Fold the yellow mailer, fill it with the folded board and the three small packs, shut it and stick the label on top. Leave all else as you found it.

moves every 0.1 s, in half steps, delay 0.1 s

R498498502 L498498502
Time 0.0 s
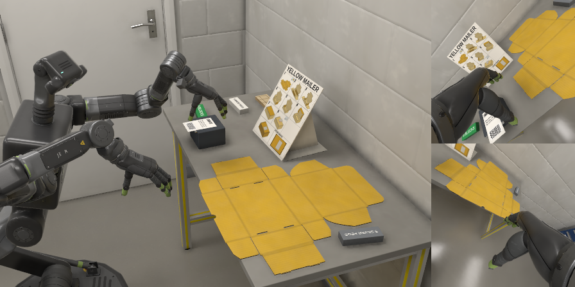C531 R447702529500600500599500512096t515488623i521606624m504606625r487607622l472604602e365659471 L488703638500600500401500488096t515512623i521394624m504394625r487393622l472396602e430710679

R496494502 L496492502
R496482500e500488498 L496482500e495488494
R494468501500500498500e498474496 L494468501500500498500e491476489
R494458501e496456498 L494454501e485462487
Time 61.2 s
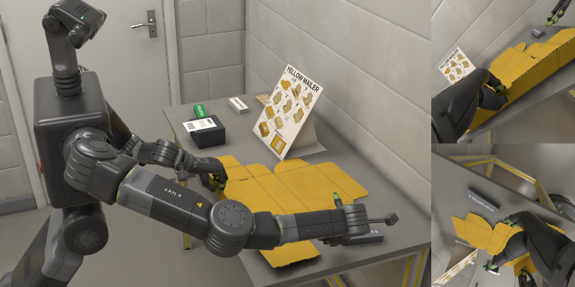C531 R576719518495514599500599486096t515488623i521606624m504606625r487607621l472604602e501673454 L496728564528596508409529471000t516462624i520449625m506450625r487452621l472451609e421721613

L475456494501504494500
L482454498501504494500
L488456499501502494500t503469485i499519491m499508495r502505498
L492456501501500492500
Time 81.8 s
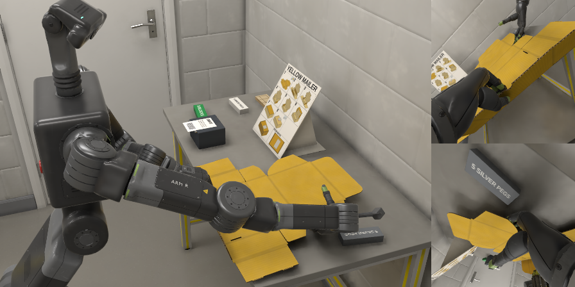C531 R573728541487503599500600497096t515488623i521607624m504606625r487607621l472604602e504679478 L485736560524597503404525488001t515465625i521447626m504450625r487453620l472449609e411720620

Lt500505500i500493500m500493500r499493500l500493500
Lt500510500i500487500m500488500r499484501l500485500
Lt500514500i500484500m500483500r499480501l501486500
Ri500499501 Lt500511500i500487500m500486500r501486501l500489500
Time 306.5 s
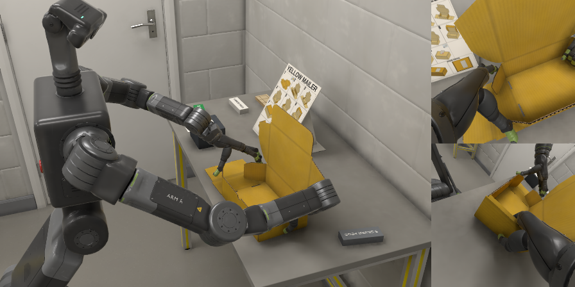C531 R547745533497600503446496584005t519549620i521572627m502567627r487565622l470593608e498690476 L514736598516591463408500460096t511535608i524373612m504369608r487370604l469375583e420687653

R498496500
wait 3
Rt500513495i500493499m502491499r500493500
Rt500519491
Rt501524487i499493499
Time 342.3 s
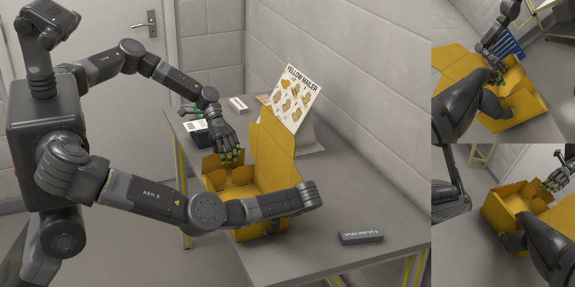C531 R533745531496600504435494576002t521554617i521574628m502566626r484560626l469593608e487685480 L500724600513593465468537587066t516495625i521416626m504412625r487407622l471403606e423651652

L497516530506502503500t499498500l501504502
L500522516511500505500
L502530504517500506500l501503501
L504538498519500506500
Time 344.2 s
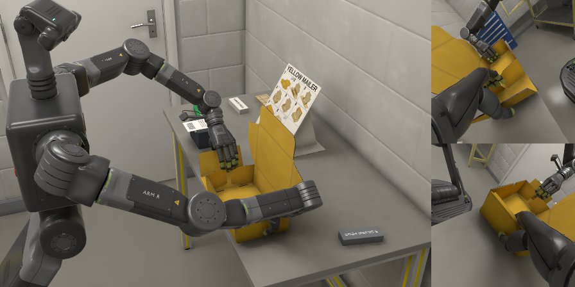C531 R533745531496600504435495576002t521554617i521574628m502566626r484560626l469593608e487685480 L499735607507598480467521592066t515494624i521413626m504413625r488412621l473410609e427651650

L504500482
L506498475502500502500
L509496471t500499500
L511492471
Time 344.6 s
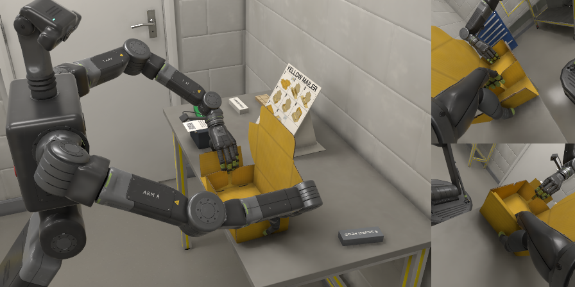C531 R533745531496600504435495576002t521554617i521574628m502566626r484560626l469593608e487685480 L500735604507598481467521592066t515494624i521413626m504413625r488412621l473410609e428651649

L513486471500498500500
L511480471498500498500r500502500l500502500
L509476473494500497500t500491500i500502500m500502500r500505500l500505500
L508474477490500497500t500487500i500504500m500503500
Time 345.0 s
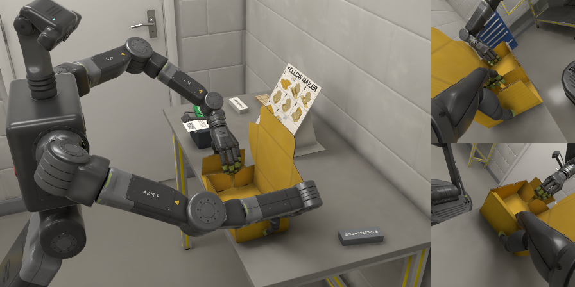C531 R533745531496600504435495576002t521554617i521574628m502566626r484560626l469593608e487685480 L501732599507598481466520592070t515498624i521413626m504413625r488413621l473411609e430649647

L508470481485500495500t500490501i500502500m500502500
L508468481484500496500
L508470481483500494500t500501500i500497500m500498500r500495500l500496500
L508472481483500494500l500497501
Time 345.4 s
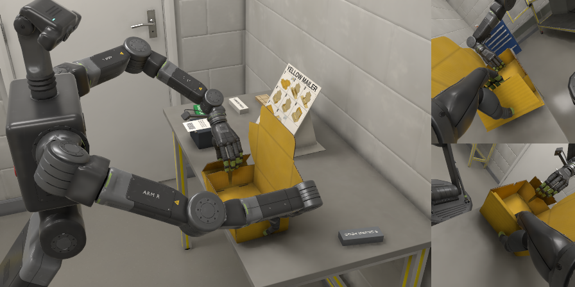C531 R533745531496600504435495576002t521554617i521574628m502566626r484560626l469593608e487685480 L503727596510596473467528590063t515493625i521416626m504415625r488417621l473415609e428650648

L508474479483500494500m500498500
L510476477483500494500t500497500r500499500l500499500
L510480475481500494500t500495500
L512482475481500494500
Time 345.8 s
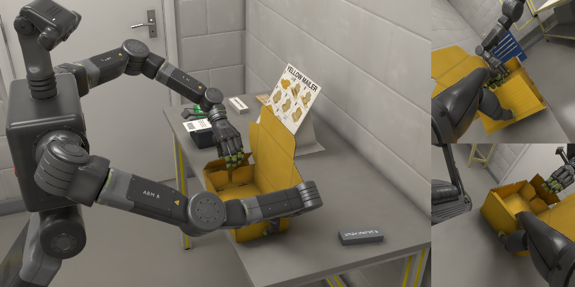C531 R533745531496600504435494576002t521554617i521574628m502566626r484560626l469593608e487685480 L504721591514592463468540586069t515497624i521413626m504413625r488412622l472411609e427652649

L511486473484500496500t500495500
L511488471485500495500t500495500
L511492473487500495500
L510496477489500495500t500496501
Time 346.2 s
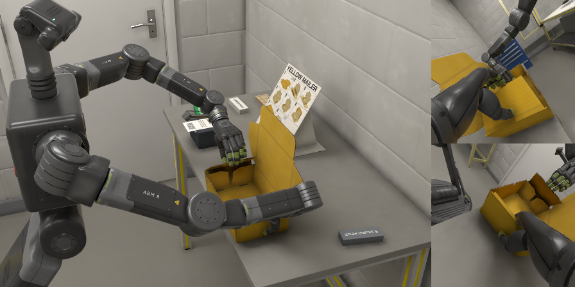C531 R533745531496600504435494576002t521554617i521574628m502566626r484560626l469593608e487685480 L506718586517586453470550581067t515495624i521413626m504413625r488412622l472411609e427656649

L508498481492500497500
L505500487494500499500
hold
hold
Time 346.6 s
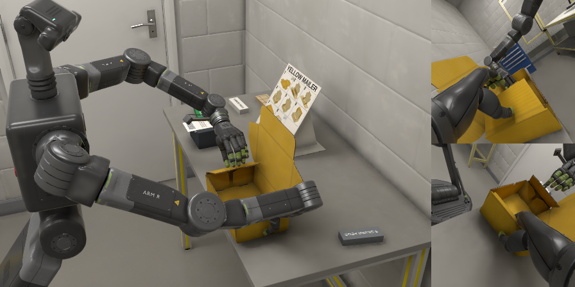C531 R533745531496600504435494576002t521554617i521574628m502566626r484560626l469593608e487685480 L508717582519583448471556578064t515492625i521413626m504413625r488412622l472411609e427659648

hold
L502504500502500502500t500496500i500504500m500506500r500506500l500504500
L502508502506500503500t500491500i500510500m500511500r500511500l500510500
L501512506513500505500t500491500i500511500m500512500r500512500l500511500
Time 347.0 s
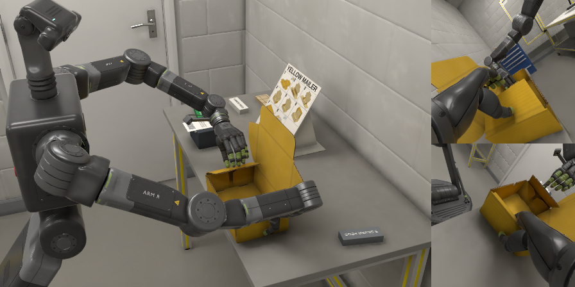C531 R533745531496600504435494576002t521554617i521574628m502566626r484560626l469593608e487685480 L507717583519583448471556578062t515491625i521414626m504414625r488414622l472412610e428659648

L501516510515500505500t500490500i500511500m500507500r500510500l500510500
L501518514515500505500t500497500i500506500m500505500r500505500l500504500
L502518518513500505500t499497500m500503500r500503500l500503500
L501514514510500503500t499498499i500503499m500501500
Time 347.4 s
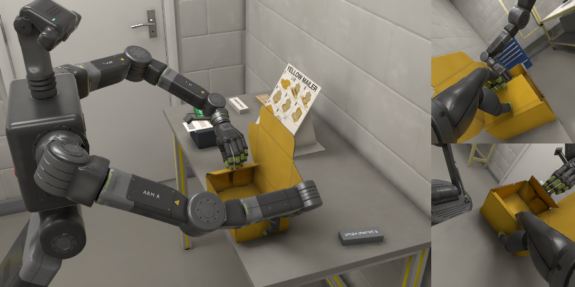C531 R533745531496600504435495576001t521554617i521574628m502566626r484560626l469593608e487685480 L507720585516588455470548582037t516479625i521428626m504426625r488427622l472425610e429656648

L501510510508500503500t500490498i500506499m500503500
L502506504504500502500t500486497i499508498m500505499
Lt500491498i500505499m500504499
Lt499498500i500499500m500501500
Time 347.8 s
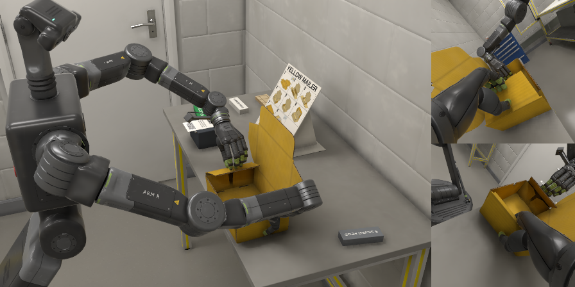C531 R533745531496600503435495576001t521554617i521574628m502566626r484560626l469593608e487685480 L507722588514591460468542585023t517470623i521434624m504430625r488428622l472426610e429655647

Lt499504501m500499500
Lt499506502i500496501
L502502498t499507502i500496501m500497501r500499500l500499500
L502504498502500502500t499512502i500492501m500493501r500495500l500495500
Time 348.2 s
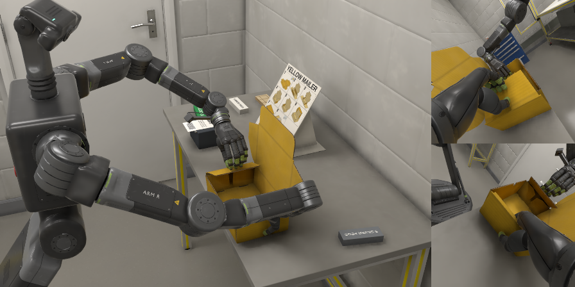C531 R533745531496600504435495576001t521554617i521574628m502566626r484560626l469593608e487685480 L507722588514590460469543585021t516468623i521433625m504431625r488428622l472426610e429655647

L504506500506500501500t499517501i500487501m500488501r500490500l500490500
L506510499510500503500t499517500i500488500m500489500r500490500l501492500
L508518497515500505500t499515500l500494500
L511524493517500506500t498512500
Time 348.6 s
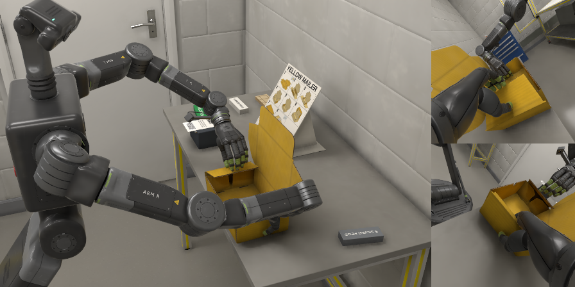C531 R533745531497600503435496576001t521554617i521574628m502566626r484560626l469593608e487685480 L507723588513592463468539586048t517483624i521420626m504420626r488419622l472417610e430654647

L515526489519500506500t497509500i500499500m500499500
L513532489519500506500t495508500
L513538489518500504500t493507500
L511544491519502506500t491506500
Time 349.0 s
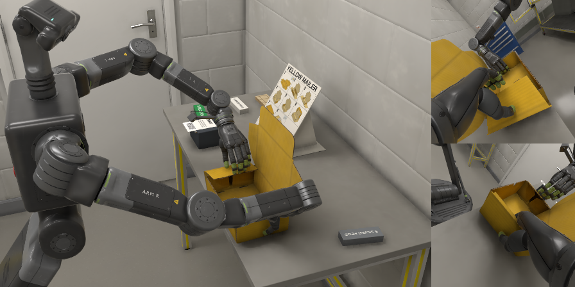C531 R532745531497600503435496576001t521554617i521574628m502566626r484560626l469593608e487685480 L509724587509596475466527590058t520490624i521417625m504417625r488417622l472414610e435648643

R501530492 L509550493519502506500t490504500
L508556497519502506500t488503501
L506562499515502505500t486501501
R501532492 L504564502510504503500t485498501
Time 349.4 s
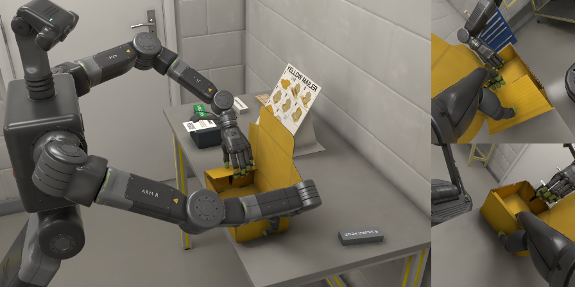C531 R532745531497600503435496576001t521554617i521574628m502566626r484560626l469593608e487685481 L510726586504599491464510593063t522495624i521417625m504417625r488417622l472414610e441642637

L506550497504504502500t485487500
L505538493500504500500t484479501e502532500
Lt484473500
R499530492 L507524489494504497500t485469500
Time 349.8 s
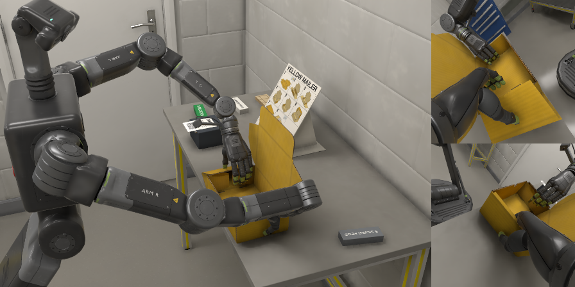C531 R533745531497600503435496576001t521553617i521574628m502566626r484559626l469593608e487685481 L509733588499600501464499593079t518511623i521417625m504417625r488417622l472414610e444641633

Lt489465499
Lt492463498
Lt496461496
Ri500499500 Lt499461495
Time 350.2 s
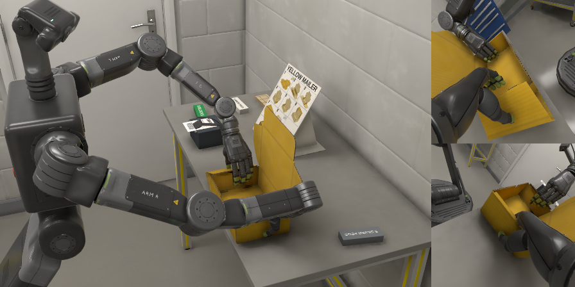C531 R533745529496600503435495576001t522553617i521574627m502565626r485558626l470593608e487685480 L510733589500600502464498593073t509505623i521417625m504417625r488417622l472414610e444641633

Lt500462495
Lt501463494
Lt502463494
Lt502463494
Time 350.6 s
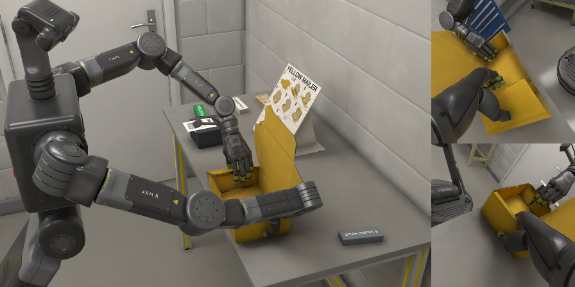C531 R533745529496600503435495576001t522553617i521574627m502564626r485558626l470593608e487685480 L510733590501600503464497593067t509498624i521417625m504417625r488417622l472414610e444641633

Lt503462494
Lt503462494
L502522480488504499500t504461494
L503520486484506498500t504460493
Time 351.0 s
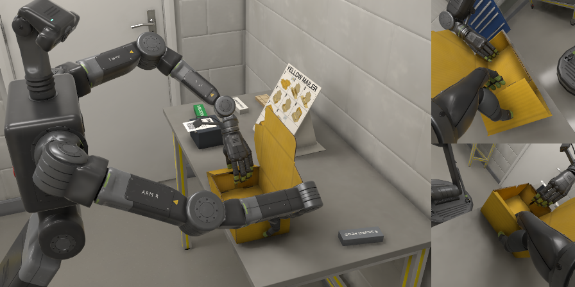C531 R533745529496600503435495576001t522553617i521574627m502564626r485558626l470593608e487685480 L510732590501600503464497593066t510498624i521417625m504417625r488417622l472414610e444641633

L502510496480508498500t505460493
L501500506476510496500
L499488514473512494500
L496478522471512493500t503468494
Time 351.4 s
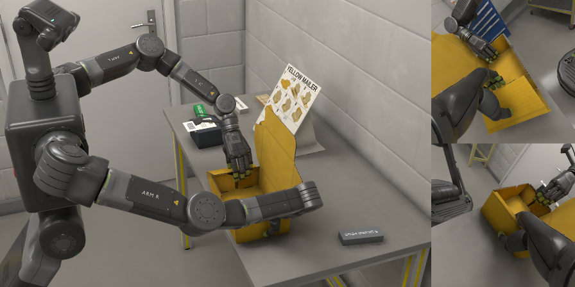C531 R533745529496600503435495576001t522553617i521574627m502564626r485558626l470593608e487685480 L510731592502600497467504594058t513490623i521417625m504417625r488417622l472414610e442644637

L493470531473508493500t503480496
R498528498 L493460537475502494500t502498501
R498526498i500499500m501493498 L491456537477500494500t501507503
L491458537479500494500t501513504
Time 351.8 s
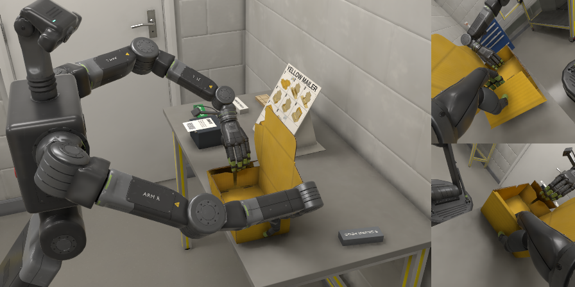C531 R533745529496600503435495576001t522553617i521574627m502565626r485558626l470593608e487686479 L508725596506598480473520594029t516461619i521417625m504417625r488417622l472414610e435648643

L490460543480500496500t499521504
L490462545480500496500t499521503
L489474549480500496500t499515501
L489486549481500494500
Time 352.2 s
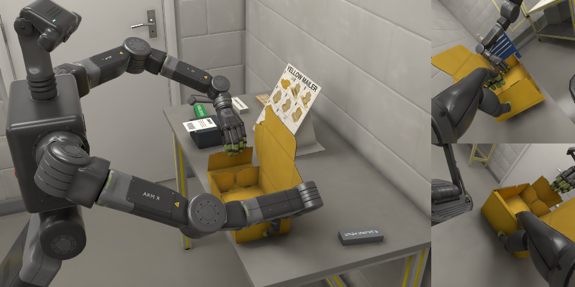C531 R533745529497600503435495576001t522554617i521574627m502565626r485558626l470593608e487686479 L506716604509594467474535590050t515482624i521417625m504417625r488417622l472414610e428650649

L488502545482500496500t500503500
L490508539484500496500
L493512529488500497500
L496510520
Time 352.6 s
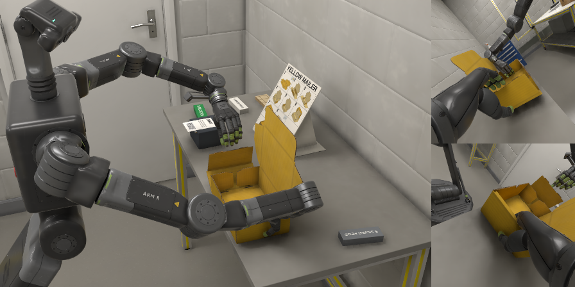C531 R533745529497600503435495576001t522554617i521574627m502565626r485558626l470593608e487686479 L503715613513588455475547585058t515489624i521417625m504417625r488417622l472414610e424655651

L499506510498500500500
hold
hold
hold
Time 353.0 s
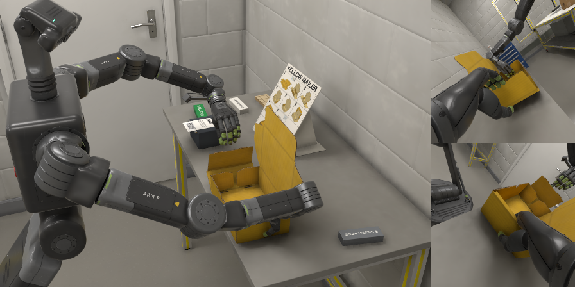C531 R533745529497600503435495576001t522554617i521574627m502565626r485558626l470593608e487686479 L503716616514587453476549583058t515490624i521417625m504417625r488417622l472414610e424657651

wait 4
L502504500498500500500
L504508498
L503516494496500498500
L505522489494500499500
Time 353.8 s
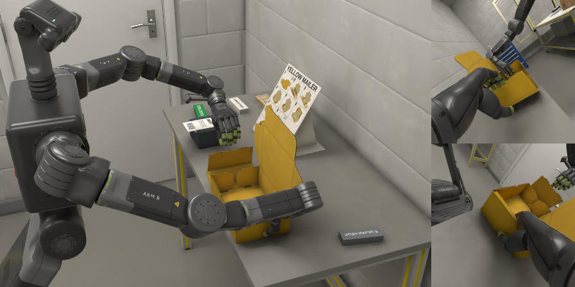C531 R533745529497600503435495576001t522554617i521574627m502565626r485558626l470593608e487686479 L503717615514586452476550583058t515490624i521417625m504417625r488417622l472414610e424658651

L504528484492500499500
L508528477490500499500
L509528473488498497500
L511526471485498495500
